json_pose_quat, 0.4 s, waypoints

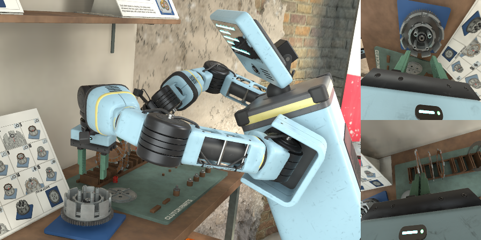R 588 41 171, 70 -5 -71, -9 -100 -2, 2. L 534 320 148, 3 -10 -99, 100 3 3, 52. Base. Camera -59 1377 602, 31 -92 -24, -94 -34 9
{"right": {"position": [0.588, 0.041, 0.171], "rotation": [0.006, 0.923, -0.046, 0.382], "gripper": 0.002}, "left": {"position": [0.534, 0.320, 0.148], "rotation": [0.045, 0.696, 0.716, -0.024], "gripper": 0.052}, "base": [0.000, 0.000, 0.000]}

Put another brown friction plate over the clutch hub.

{"right": {"position": [0.537, 0.051, 0.209], "rotation": [-0.062, 0.925, -0.065, 0.370], "gripper": 0.000}, "left": {"position": [0.537, 0.275, 0.172], "rotation": [0.127, 0.759, 0.635, -0.073]}}
